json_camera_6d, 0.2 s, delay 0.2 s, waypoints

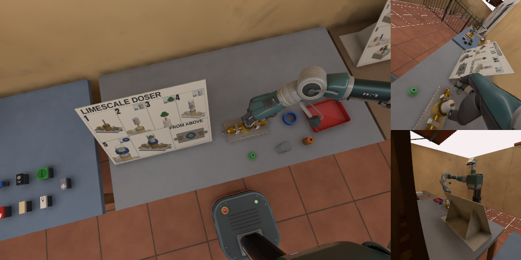R 219 -35 711, 1 28 96, -97 24 -6, 40, tips 15 19 124, 24 74 125, 6 75 125, -10 40 66, -22 39 60. Base. Camera 832, -1 -27 -96
{"arm": {"position": [0.219, -0.035, 0.711], "rotation": [0.251, 0.930, -0.269, -0.968, 0.244, -0.059], "gripper": 0.040, "thumb": [0.015, 0.019, 0.124], "index": [0.024, 0.074, 0.125], "middle": [0.006, 0.075, 0.125], "ring": [-0.010, 0.040, 0.066], "little": [-0.022, 0.039, 0.060]}, "base": [0.000, 0.000, 0.000]}

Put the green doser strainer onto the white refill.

{"arm": {"position": [0.231, 0.034, 0.722], "rotation": [0.236, 0.935, -0.265, -0.972, 0.229, -0.057], "gripper": 0.036, "thumb": [0.015, 0.020, 0.124], "index": [0.024, 0.074, 0.125], "middle": [0.006, 0.073, 0.125], "ring": [-0.010, 0.041, 0.065], "little": [-0.021, 0.039, 0.060]}, "base": [0.000, 0.000, 0.000]}
